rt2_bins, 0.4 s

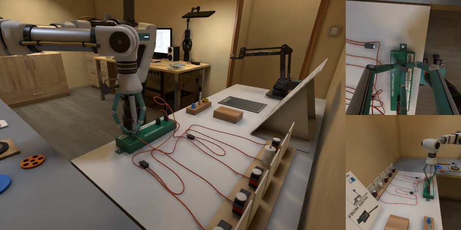R 364 -299 47, 0 0 -100, -89 45 0, 17, tips 0 -15 199, 13 7 199, -13 7 199. Camera 822 -641 358, -58 71 -40, 77 64 1

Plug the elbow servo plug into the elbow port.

0 128 128 129 127 128 127 215 128 125 129 131 129 129 124 130 128
